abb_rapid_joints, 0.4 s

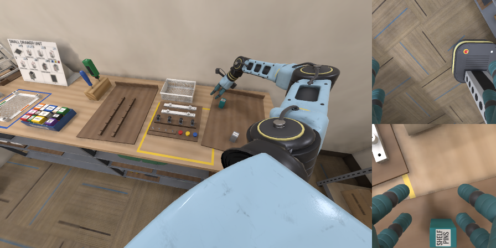R joints 61 90 -80 70 -65 54 -137, 450 -613 897, 40 13 -91, 30 -95 0, 50, tips 19 -33 131, 19 33 131, -19 34 131, -19 -34 131. L joints 2 105 18 105 -70 105 -70, 375 424 1144, 0 0 -100, 0 -100 0, 112, tips 19 66 131, 19 -66 131, -19 -66 131, -19 66 131. Torso joints 706. Base. Head -42 53. Camera 105 -52 1398, 45 -40 -80, -66 -75 0
T_ROB_R: MoveAbsJ [61.3,89.6,-79.5,69.8,-64.9,54.2,-136.7], vmax, fine, tool0;
T_ROB_R: g_MoveTo 50.3;
T_ROB_R: Set_thumb [18.9,-33.5,130.7];
T_ROB_R: Set_index [18.6,33.0,131.0];
T_ROB_R: Set_middle [-18.6,33.6,131.0];
T_ROB_R: Set_ring [-18.6,-34.3,131.4];
T_ROB_L: MoveAbsJ [2.4,104.7,18.2,104.9,-69.8,105.4,-70.4], vmax, fine, tool0;
T_ROB_L: g_MoveTo 111.7;
T_ROB_L: Set_thumb [18.6,66.1,131.1];
T_ROB_L: Set_index [18.6,-66.1,131.0];
T_ROB_L: Set_middle [-18.6,-66.1,131.0];
T_ROB_L: Set_ring [-18.6,66.1,131.0];
Set_torso [705.9];
Set_base [0.0,0.0,0.0];
Set_head [-41.5,52.8];

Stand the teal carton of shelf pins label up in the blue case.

T_ROB_R: MoveAbsJ [61.4,89.5,-79.5,70.0,-65.2,54.2,-136.4], vmax, fine, tool0;
T_ROB_R: g_MoveTo 50.7;
T_ROB_R: Set_thumb [18.9,-33.1,130.7];
T_ROB_R: Set_middle [-18.6,33.5,131.1];
T_ROB_R: Set_ring [-18.6,-34.0,131.4];
T_ROB_L: MoveAbsJ [2.2,104.7,18.1,104.6,-69.8,105.3,-70.6], vmax, fine, tool0;
Set_base [-28.7,-23.1,0.0];
Set_head [-41.3,52.7];
